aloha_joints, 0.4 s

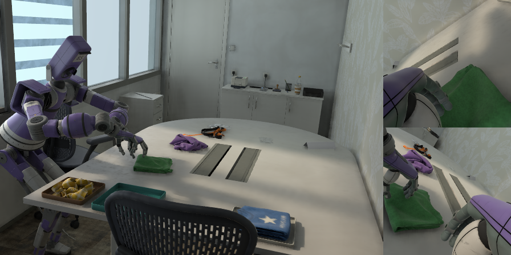R joints 100 53 -58 79 104 -60 -41, 625 -225 163, 12 17 -98, 55 81 21, 27, tips 15 26 124, 21 68 125, 4 67 125, -13 69 122. L joints 102 16 -87 95 21 -91 92, 599 -2 64, 20 5 -98, -95 -24 -21, 39, tips 15 -20 124, 21 -74 125, 4 -74 126, -13 -74 122. Torso joints 330. Base. Camera 1342 -1915 782, -22 94 -26, 97 24 6
[1.783, 0.286, -1.511, 1.656, 0.363, -1.594, 1.612, 0.41, 0.015, -0.020, 0.124, 0.021, -0.074, 0.125, 0.004, -0.074, 0.126, -0.013, -0.074, 0.122, 1.751, 0.922, -1.016, 1.377, 1.810, -1.054, -0.707, 0.28, 0.015, 0.026, 0.124, 0.021, 0.068, 0.125, 0.004, 0.067, 0.125, -0.013, 0.069, 0.122, 0.330, 0.000, 0.000, 0.000]

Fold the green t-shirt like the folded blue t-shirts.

[1.763, 0.285, -1.521, 1.648, 0.343, -1.580, 1.619, 0.41, 0.015, -0.020, 0.124, 0.021, -0.074, 0.125, 0.004, -0.074, 0.126, -0.013, -0.074, 0.121, 1.753, 0.921, -1.017, 1.377, 1.808, -1.055, -0.704, 0.28, 0.015, 0.026, 0.124, 0.021, 0.068, 0.126, 0.004, 0.067, 0.125, -0.013, 0.069, 0.122, 0.330, 0.000, 0.000, 0.000]
